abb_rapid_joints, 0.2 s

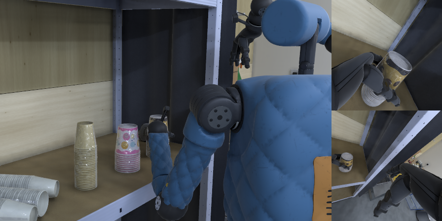R joints 130 9 -75 91 -95 104 -99, 469 24 388, 0 0 -100, 100 0 0, 96, tips 17 -13 122, 29 106 123, 6 107 125, -18 107 121. L joints 21 14 4 113 16 -56 77, 638 285 91, 68 -62 -39, -66 -75 4, 96, tips 17 13 122, 29 -106 123, 6 -107 125, -18 -107 121. Torso joints 290. Camera -827 560 481, 96 -20 -19, -20 -98 3
T_ROB_R: MoveAbsJ [130.3,9.2,-75.0,91.1,-94.8,104.2,-99.4], vmax, fine, tool0;
T_ROB_R: g_MoveTo 96.0;
T_ROB_R: Set_thumb [16.8,-12.6,122.0];
T_ROB_R: Set_index [29.1,106.0,123.5];
T_ROB_R: Set_middle [5.6,106.9,124.6];
T_ROB_R: Set_ring [-18.0,106.8,121.1];
T_ROB_L: MoveAbsJ [21.1,13.5,4.5,113.2,15.9,-56.0,76.6], vmax, fine, tool0;
T_ROB_L: g_MoveTo 96.0;
T_ROB_L: Set_thumb [17.0,12.6,122.0];
T_ROB_L: Set_index [29.1,-105.9,123.1];
T_ROB_L: Set_middle [5.6,-107.5,124.8];
T_ROB_L: Set_ring [-18.0,-107.1,121.3];
Set_torso [289.9];

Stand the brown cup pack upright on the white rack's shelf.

T_ROB_L: MoveAbsJ [21.4,14.6,5.9,116.8,16.8,-60.0,77.3], vmax, fine, tool0;
T_ROB_L: Set_thumb [16.9,12.7,122.2];
T_ROB_L: Set_index [29.1,-106.4,123.0];
T_ROB_L: Set_middle [5.6,-108.4,124.7];
T_ROB_L: Set_ring [-17.5,-106.3,121.3];
